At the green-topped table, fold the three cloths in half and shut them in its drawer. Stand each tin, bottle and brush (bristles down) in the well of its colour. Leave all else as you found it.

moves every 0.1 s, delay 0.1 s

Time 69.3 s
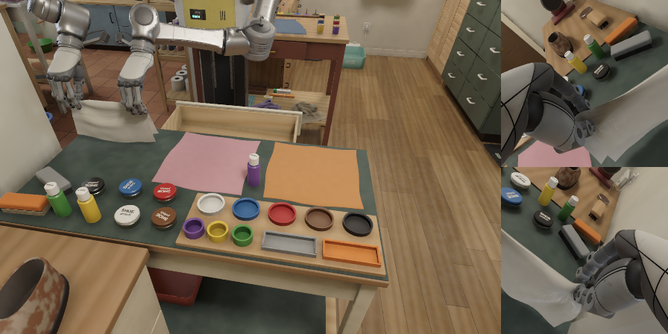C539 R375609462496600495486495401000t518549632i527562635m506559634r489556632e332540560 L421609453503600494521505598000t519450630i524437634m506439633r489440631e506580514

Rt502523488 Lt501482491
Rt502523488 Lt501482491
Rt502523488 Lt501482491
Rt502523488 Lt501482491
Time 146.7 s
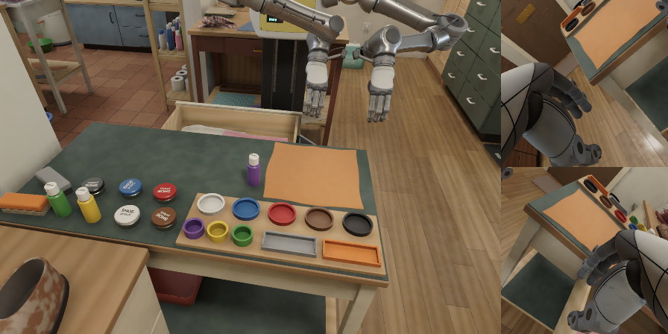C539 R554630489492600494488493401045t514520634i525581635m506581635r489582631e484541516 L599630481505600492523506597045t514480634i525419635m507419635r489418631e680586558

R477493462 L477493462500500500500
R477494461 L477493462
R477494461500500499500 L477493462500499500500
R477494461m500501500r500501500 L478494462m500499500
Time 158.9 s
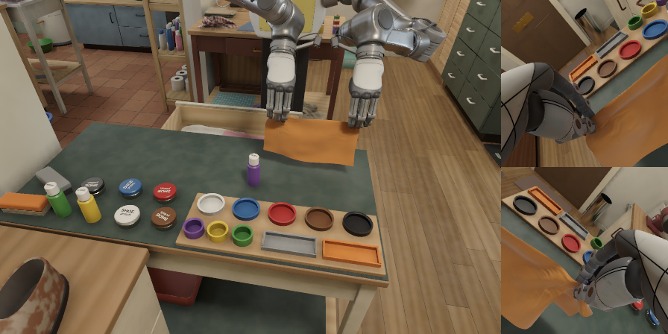C539 R520603437494600497487497401000t519552633i524567634m507564635r489562631e461535519 L566603429504600496521503598000t519449634i525434634m506440636r489442631e635579511

R486497530t503526486 L486497530t503472486
R484498530t503526486 L484499529t503472486
R482499529500500500500t503526486 L482499528500500500500t503472486
R480500527t503526486 L479499527t503472486
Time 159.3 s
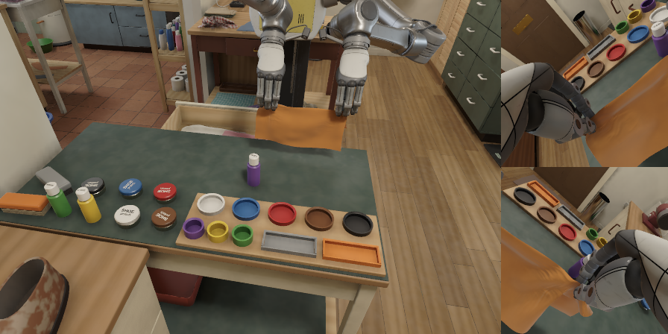C539 R514602450495600497487496401000t519552633i524567634m507564635r489562631e450530523 L560602441504600495521504598000t519449634i525434634m506440636r489442631e636581512

R478501525t503526486 L477500525t503472486e490503496
R476501523t503526486 L476500523t503472486
R475501522t503526486 L475500521500501500500t503472486
R474501521t503526486 L474501520t503472486
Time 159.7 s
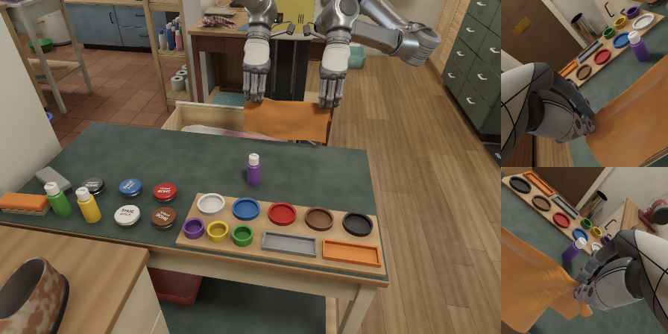C539 R505602459495600496487496401000t519552633i524567634m507564635r489562631e439528528 L551602451504600495521504598000t519449634i525434634m506440636r489442631e633583511

R473502520t503526486 L474502520t503472486
R473502519500500500500t503526486 L474501520500500500500t503472486
R474502519t503526486 L473501520t503472486
R474501520500501501500t503526486 L473502519t503472486
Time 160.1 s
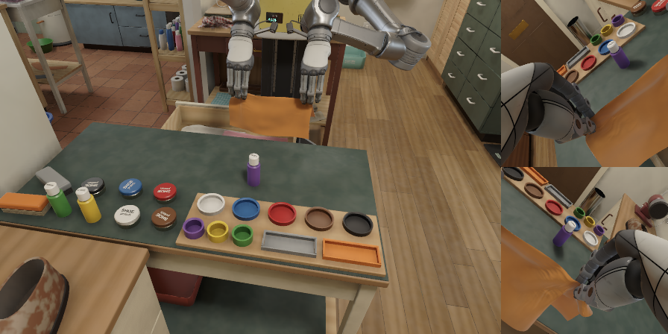C539 R493603467495600496487495401000t519552633i524567634m507564635r489562631e428526535 L540603459504600495522504598000t519449634i525434634m506440636r489442631e625585508

R474501520t503526486 L474501519t503472486
R475501519t503526486 L476501518t503472486
R478502516500500500500t503526486 L478501517t503472486e481501496
R482501513t503526486 L482501514499500500500t503472485
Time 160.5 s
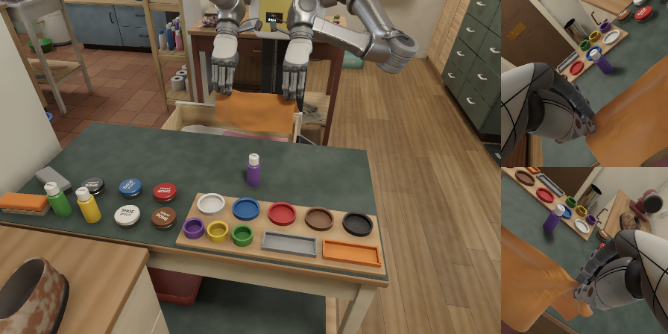C539 R483604475494600495486495401000t519552633i524567634m507564635r489562631e418526543 L529604466504600495522504598000t519449634i525434634m506440636r489442631e616587506

R487501510t503526486 L487500510t503472485
R493500507t503526486 L492500507t503472486
R498499504t503526486 Lt503472486
Rt503526486 Lt503472486
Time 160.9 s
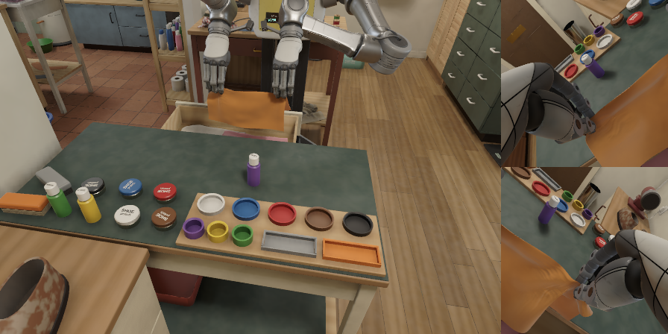C539 R477605479494600495487495401000t519552633i524567634m507564635r489562631e413526548 L523604470504600494522505597000t519449634i525434634m506440636r489442631e610587505

Rt503526486 Lt503472486
Rt503526486 Lt503472486
Rt503526486 Lt503472486
Rt503526486 Lt503472486
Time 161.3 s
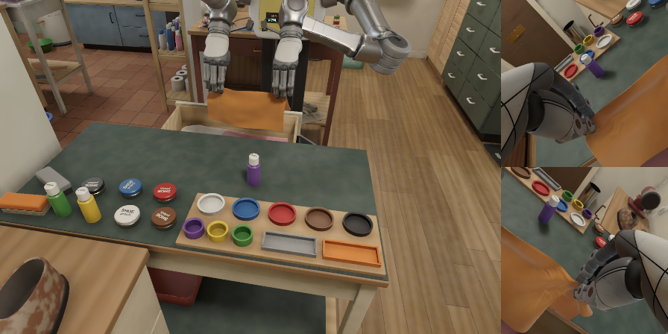C539 R477604479494600496486495401000t519552633i524567634m507564635r489562631e413526549 L523604470504600494522505597000t519449634i525434634m506440636r489442631e610587505

R502499500t503526486 L502499501t503472485
Rt503526486 Lt503472485
Rt503526486 Lt503472485
Rt503526486 Lt503472486
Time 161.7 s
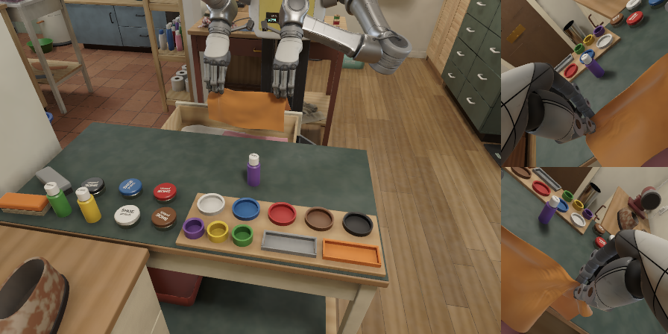C539 R478604478494600496486495401000t519552633i524567634m507564635r489562631e413526548 L524604470504600494522505597000t519449634i525434634m506440636r489442631e610587505

Rt503526486 Lt503472486
Rt503526486 Lt503472486
Rt503526486 Lt503472486
Rt503526486 Lt503472485
R501503502498500500500t503526486 L500500502499500501500t503472485
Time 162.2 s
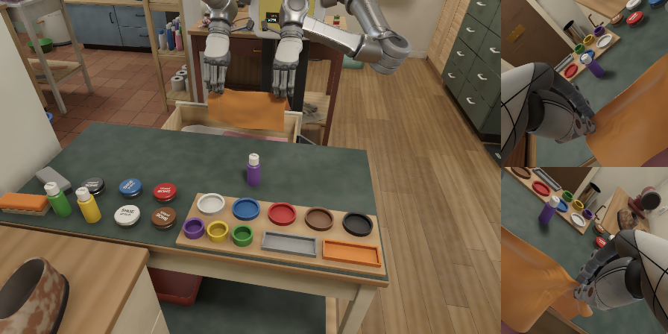C539 R478604478494600496486495401000t519552633i524567634m507564635r489562631e413526548 L524604470504600494522505597000t519449634i525434634m506440636r489442631e610587505

R502507503497500500500t503526486 L500501503497500501500t503472486
R502513505495500501500t503526486 L500502505495500501500t503472486
R501517506494500502500t503526486 L500502506493500501500t503472486
R501521507492500502500t503526486 L500503507492500502500t503472485
